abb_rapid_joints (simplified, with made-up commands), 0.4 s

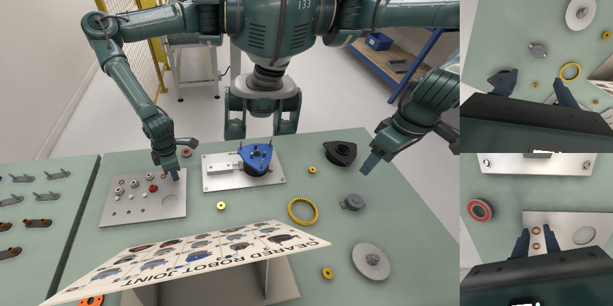R joints 95 60 -126 102 -94 59 -71, 423 -328 24, 0 0 -100, 92 40 0, 28. L joints 110 44 -116 95 -76 78 -103, 490 234 187, -1 1 -100, 50 -86 -1, 73. Torso joints 457. Base. Camera 825 -118 605, -65 -3 -76, -4 100 -1
T_ROB_R: MoveAbsJ [95.4,59.8,-125.6,102.5,-94.4,59.1,-70.7], v10, fine, tool0;
T_ROB_R: g_MoveTo 28.5;
T_ROB_L: MoveAbsJ [110.4,43.9,-116.3,95.0,-76.2,77.9,-103.5], v10, fine, tool0;
T_ROB_L: g_MoveTo 73.0;
Set_torso [457.0];
Set_base [0.0,0.0,0.0];

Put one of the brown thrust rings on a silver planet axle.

T_ROB_R: MoveAbsJ [95.3,59.7,-125.6,102.3,-94.4,58.9,-70.7], v10, fine, tool0;
T_ROB_R: g_MoveTo 11.5;
T_ROB_L: MoveAbsJ [110.3,43.9,-116.2,94.9,-76.1,77.9,-103.5], v10, fine, tool0;
Set_base [-0.1,-0.1,0.0];
